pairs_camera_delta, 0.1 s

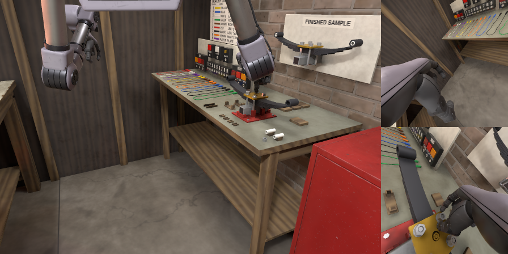R 341 -190 1299, 0 92 40, 51 -34 79, 13, tips 14 27 125, 22 66 126, 5 44 69, -11 40 63, -27 39 56. L -449 -308 1187, 1 91 41, 0 41 -91, 38, tips 15 -10 115, 24 -82 117, 5 -43 74, -11 -40 66, -27 -38 59. Base. Camera 1353, -1 -91 -41

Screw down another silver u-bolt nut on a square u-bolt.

R: position x=+1 y=-2 z=+1 rotation rx=+0.7 ry=-26.2 rz=-11.3 grip=-1 thumb thumb_x=+1 thumb_y=+0 thumb_z=+0 index index_x=+0 index_y=+0 index_z=+0 middle middle_x=+0 middle_y=+0 middle_z=+5 ring ring_x=+0 ring_y=+1 ring_z=+3 little little_x=+0 little_y=-1 little_z=+4 | L: position x=+0 y=+0 z=+0 rotation rx=+0.0 ry=-0.1 rz=+0.1 grip=-1 thumb thumb_x=+0 thumb_y=+0 thumb_z=+0 index index_x=+0 index_y=+0 index_z=+0 middle middle_x=+0 middle_y=+0 middle_z=+0 ring ring_x=+0 ring_y=+0 ring_z=+0 little little_x=+0 little_y=+0 little_z=+0 | base forward=+0 left=+0 turn_left=+0.0
